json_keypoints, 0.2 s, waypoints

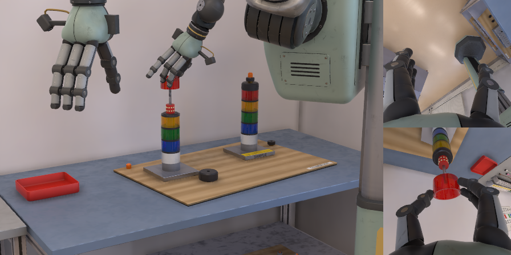R 550 -305 303, 53 2 -85, 9 99 8, 52, tips 0 -36 145, 23 29 146, 0 34 146, -23 83 143. L 338 446 406, 0 0 -100, 0 -100 0, 126, tips 0 76 145, 23 -74 147, 0 -74 147, -23 -74 147. Base. Camera -246 1357 608, 39 -89 -24, -92 -40 0
{"right": {"points": [487.1, -307.4, 405.0, 547.0, -340.6, 300.2, 553.2, -269.5, 305.6], "thumb": [0.0, -35.7, 144.7], "index": [23.0, 28.6, 146.5], "middle": [0.0, 33.5, 146.3], "ring": [-23.0, 82.9, 142.7]}, "left": {"points": [338.0, 446.3, 525.5, 337.8, 373.1, 405.6, 337.8, 519.2, 405.4], "thumb": [0.0, 75.7, 144.9], "index": [23.0, -74.1, 146.5], "middle": [0.0, -74.1, 146.5], "ring": [-23.0, -74.1, 146.5]}, "base": [0.0, 0.0, 0.000]}

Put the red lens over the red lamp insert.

{"right": {"points": [486.3, -307.4, 370.5, 546.9, -333.3, 266.3, 551.8, -276.8, 270.6], "thumb": [0.0, -30.1, 143.9], "index": [23.0, 25.3, 145.8], "middle": [0.0, 29.5, 145.8], "ring": [-23.0, 82.6, 142.8]}, "left": {"points": [338.1, 446.1, 525.6, 338.0, 372.9, 405.6, 337.9, 519.0, 405.5]}, "base": [-0.1, 0.0, 0.000]}
